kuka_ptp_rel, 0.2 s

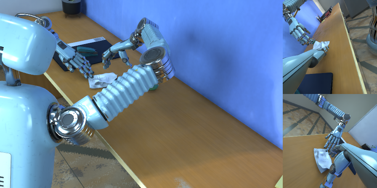R joints -40 136 64 75 148 -66 -59, 619 -223 101, -8 -20 -98, 35 91 -21, 108, tips 16 22 126, 25 155 127, 7 155 127, -11 156 123, -28 156 103. L joints 102 47 -61 59 118 -82 -73, 675 37 4, 12 17 -98, 25 95 19, 54, tips 57 -140 61, 29 -204 86, 5 -218 92, -20 -206 88, -45 -175 76. Torso joints 125. Camera -467 -413 750, 81 5 -58, 13 -99 9

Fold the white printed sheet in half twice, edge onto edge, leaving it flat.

R: PTP_REL {A1 -0.25, A2 0.06, A3 0.03, A4 -0.23, A5 0.27, A6 -0.12, A7 -0.20}
L: GRIP(39.3)
